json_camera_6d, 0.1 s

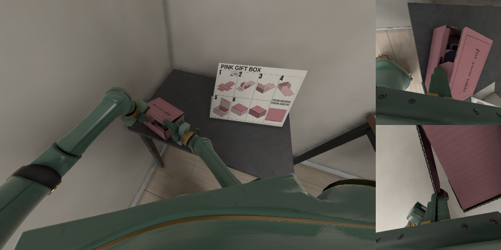R -104 -12 606, -78 -51 35, -15 71 69, 2. L -203 -26 609, 13 25 96, 61 -78 12, 0. Base. Camera 1461, 0 -57 -82
{"right": {"position": [-0.104, -0.012, 0.606], "rotation": [0.600, -0.483, 0.637, -0.154, 0.712, 0.685], "gripper": 0.002}, "left": {"position": [-0.203, -0.026, 0.609], "rotation": [-0.783, -0.569, 0.249, 0.609, -0.784, 0.123], "gripper": 0.000}, "base": [0.000, 0.000, 0.000]}

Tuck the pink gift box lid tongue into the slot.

{"right": {"position": [-0.106, -0.010, 0.605], "rotation": [0.594, -0.487, 0.640, -0.152, 0.713, 0.684], "gripper": 0.000}, "left": {"position": [-0.203, -0.023, 0.614], "rotation": [-0.784, -0.570, 0.248, 0.609, -0.783, 0.125], "gripper": 0.001}, "base": [0.000, 0.000, 0.000]}
